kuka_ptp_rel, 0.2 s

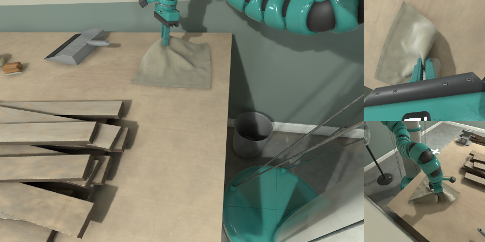R joints -60 20 29 13 44 -38 -56, 669 145 916, 2 26 -97, 100 -9 0, 7. Torso joints 668. Camera 15 465 1318, 55 -29 -79, -56 -82 -9

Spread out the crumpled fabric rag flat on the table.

PTP_REL {A1 -0.01, A2 0.62, A3 0.40, A4 0.40, A5 -0.09, A6 -1.02, A7 0.56}
GRIP(4.4)
